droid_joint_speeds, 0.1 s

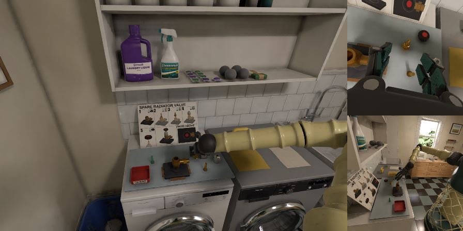R joints 138 80 23 125 41 62 89, 654 -532 139, 57 -31 -76, -48 -88 0, 68. Torso joints 735. Camera 128 -48 760, 75 -46 -49, -52 -85 0

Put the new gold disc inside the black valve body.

[0.05, 0.35, -0.09, 0.00, -0.19, 0.08, -0.14, 0.35, 0.001]
